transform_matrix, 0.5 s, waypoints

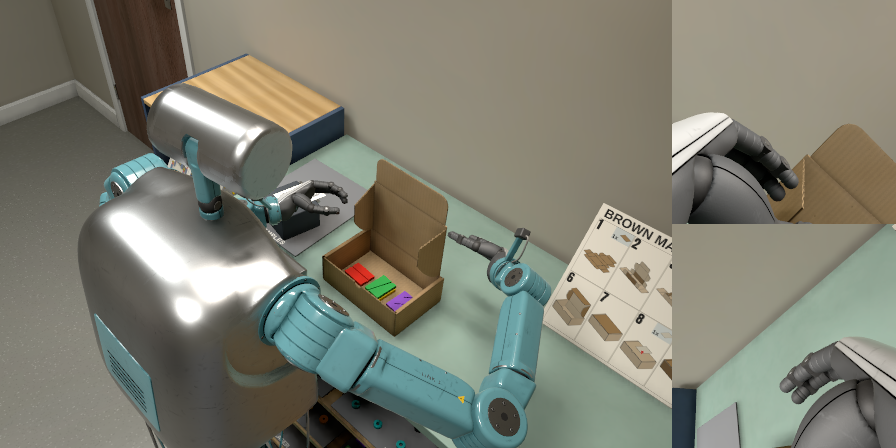R 538 -164 216, -3 100 -6, 76 -2 -64, 82, tips 15 -2 124, 21 95 125, 4 95 126. L 436 113 204, 41 -91 0, -91 -41 -7, 31, tips 15 -24 125, 21 -70 125, 4 -70 125. Base. Camera -326 -693 1146, 51 54 -67, 73 -69 0
right matrix: 0.644 0.765 -0.031 0.538 0.068 -0.016 0.998 -0.164 0.762 -0.644 -0.062 0.216; gripper: 0.082; thumb: 0.015 -0.002 0.124; index: 0.021 0.095 0.125; middle: 0.004 0.095 0.126
left matrix: -0.066 -0.910 0.409 0.436 -0.029 -0.408 -0.912 0.113 0.997 -0.072 0.000 0.204; gripper: 0.031; thumb: 0.015 -0.024 0.125; index: 0.021 -0.070 0.125; middle: 0.004 -0.070 0.125
base: 0.000 0.000 0.000

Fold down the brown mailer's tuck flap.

right matrix: 0.942 0.332 -0.050 0.554 0.054 -0.003 0.999 -0.169 0.331 -0.943 -0.021 0.242; index: 0.021 0.096 0.125
left matrix: -0.065 -0.909 0.412 0.436 -0.029 -0.411 -0.911 0.112 0.997 -0.071 0.000 0.204; thumb: 0.015 -0.025 0.125; index: 0.021 -0.069 0.125; middle: 0.004 -0.068 0.125
